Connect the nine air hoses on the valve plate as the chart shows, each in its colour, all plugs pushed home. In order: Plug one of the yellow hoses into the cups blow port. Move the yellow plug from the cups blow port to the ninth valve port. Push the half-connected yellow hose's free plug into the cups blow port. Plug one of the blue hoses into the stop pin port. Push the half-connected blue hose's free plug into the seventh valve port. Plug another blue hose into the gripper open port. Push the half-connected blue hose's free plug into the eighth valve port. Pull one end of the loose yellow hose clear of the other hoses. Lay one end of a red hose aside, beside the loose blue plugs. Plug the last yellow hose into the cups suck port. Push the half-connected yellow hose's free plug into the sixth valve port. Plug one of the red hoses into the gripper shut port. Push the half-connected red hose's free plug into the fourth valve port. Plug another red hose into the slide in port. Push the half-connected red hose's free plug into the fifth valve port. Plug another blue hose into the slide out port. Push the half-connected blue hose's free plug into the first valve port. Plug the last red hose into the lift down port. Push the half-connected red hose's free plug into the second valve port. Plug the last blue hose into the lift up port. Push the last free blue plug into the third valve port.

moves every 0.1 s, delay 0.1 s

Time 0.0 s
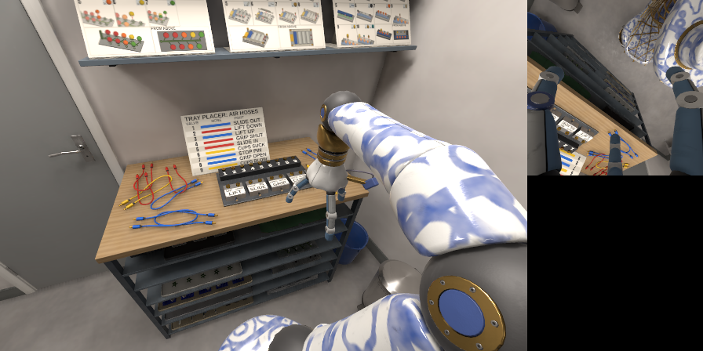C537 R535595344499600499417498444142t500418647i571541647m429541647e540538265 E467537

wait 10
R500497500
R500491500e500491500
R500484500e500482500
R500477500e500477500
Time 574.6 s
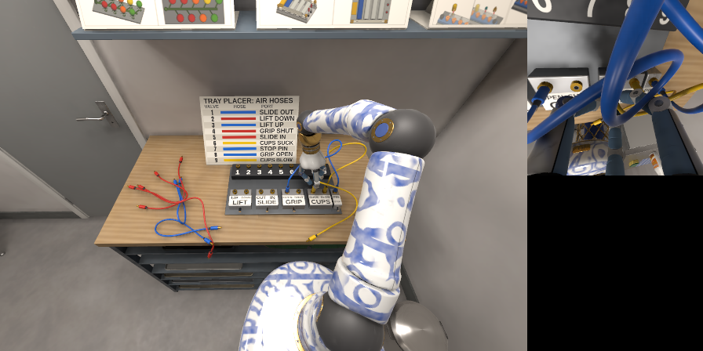C550 R550657378524595480587470462015t500484647i513508646m488507647e558558322 E500550

R500494500
R500494500
R500494501t500501500
R500494501i500499500
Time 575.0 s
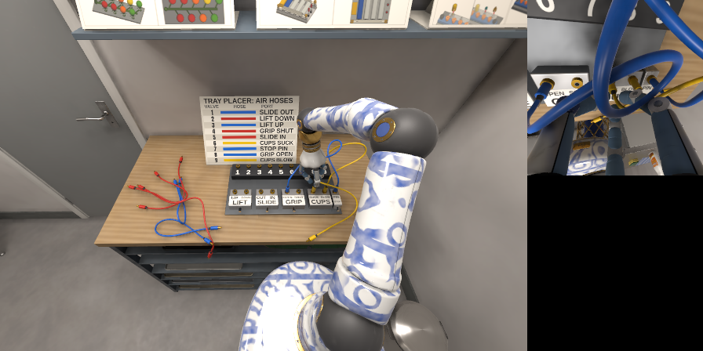C550 R550654378524595480588470462014t500484647i512508646m488507647e558557321 E500550

R500494500
R500494500m501500500
R500494499
R500494499t500498500i503501501m497502500
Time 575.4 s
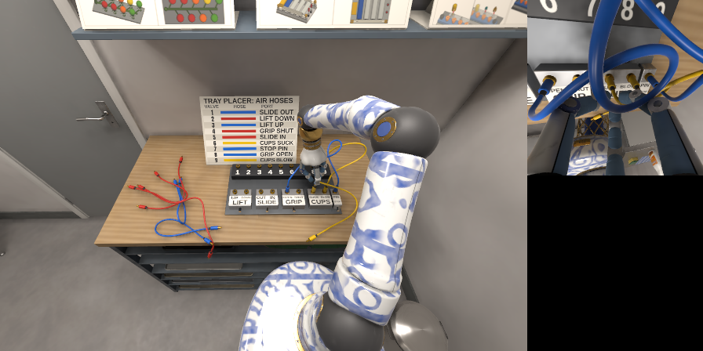C550 R550652378524595480587470462013t500485647i512507646m488507647e558555320 E500550

R499494498t500494500i507504501m493504500
R499494499t500495500i508504501
R499494499i508504500
R500494498m498501500
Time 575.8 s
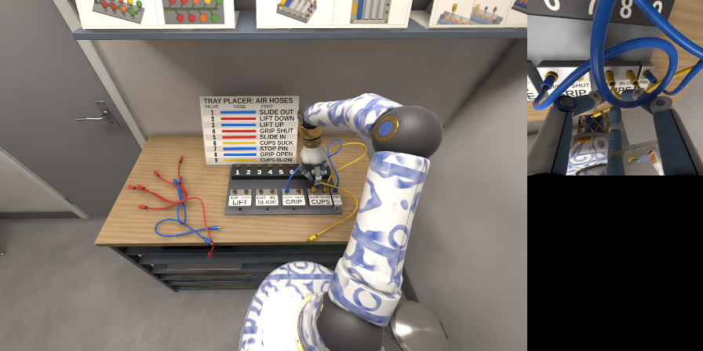C550 R549649377524595480587470462025t500480647i518511647m483510646e557554319 E500550

R500495498
R499495498
R499494499i500499500
R499494499i499499500
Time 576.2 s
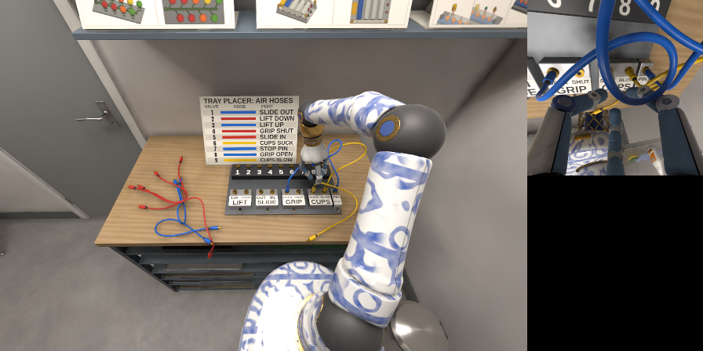C550 R549647376524595480587470462029t500479647i522513647m482511646e557553318 E500550

R500494499i498498500
R500494498i498498500
R499494498i498498500
R498494498
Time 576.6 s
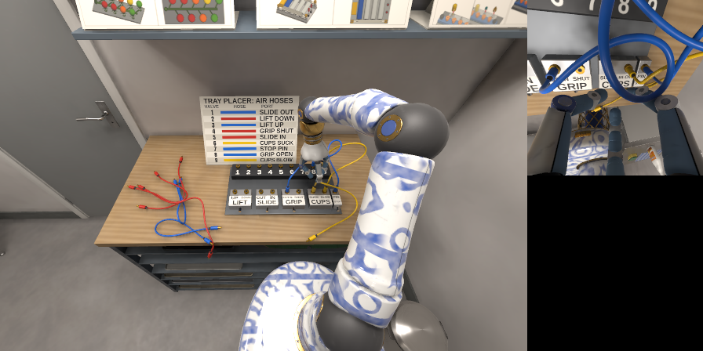C550 R549645376524595480587470462027t500479647i520511647m482511646e556551316 E500550

R498494498i499499500
R499494498i499499500
R499494498
R499495498
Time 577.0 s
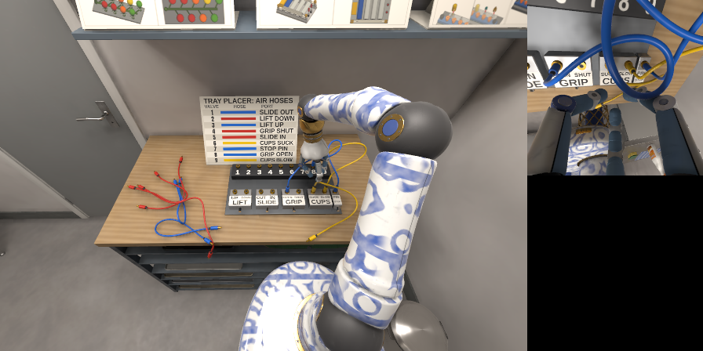C550 R548642375524595480587470462026t500479647i518510647m482511646e556550315 E500550

R498495498
R499496499
hold
R500499500
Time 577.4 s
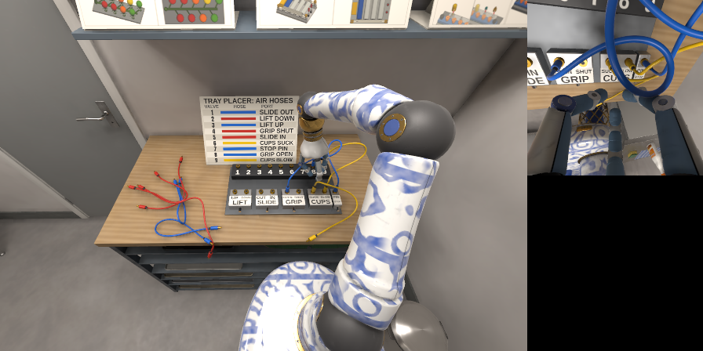C550 R548640374524595480587470462026t500479647i518510646m482511646e556549314 E500550

hold
Rt500499500i500501500
R495499485500492504500t500498500i502501500m498501500
R488498461500480509500t500498500i502502500
R488504445500471513500i502501500e505471452
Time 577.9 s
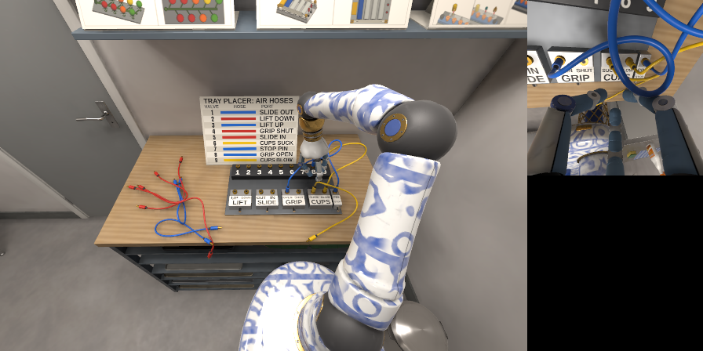C550 R546640370521596482591474469027t500478647i518511646m481511646e556544307 E500550

R493514441500469513500e506475451
R502525444501469513500
R509532444502470512500
R515536446503471511500
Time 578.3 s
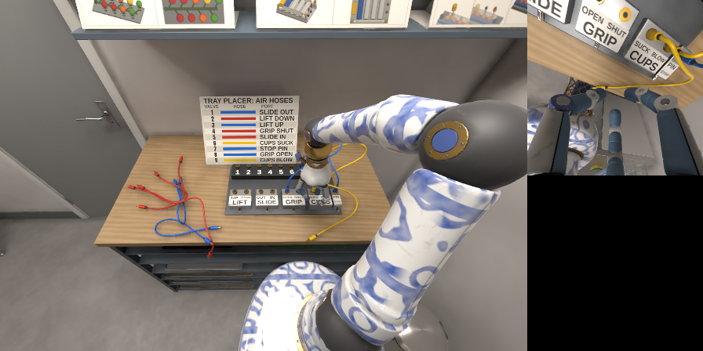C550 R544648347510599491599491513030t500477647i520512647m480512646e557535288 E500550

R518537449503472510500e511495476
R517532457503475508500e515499482
R513523467503481506500e515501488
R508513480502488504500
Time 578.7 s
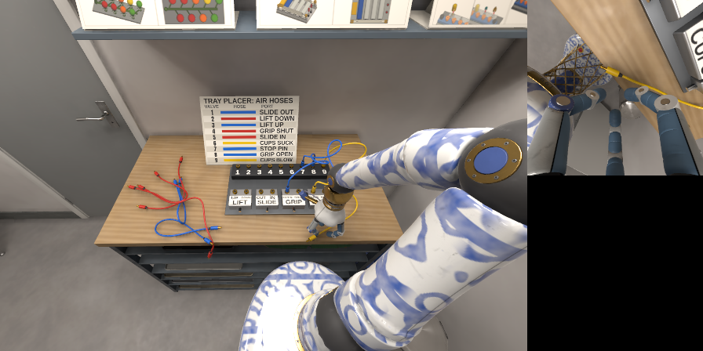C550 R549662328500600498587501549030t500477647i520512647m480512646e561534280 E500550

hold
R501501499
hold
hold
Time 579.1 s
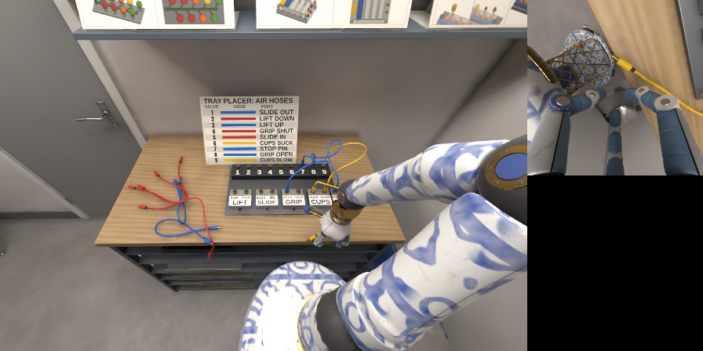C550 R551664324497600499584503555030t500477647i520512647m480512646e563535280 E500550

hold
hold
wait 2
R494504499492500498500
R489509498485499497500
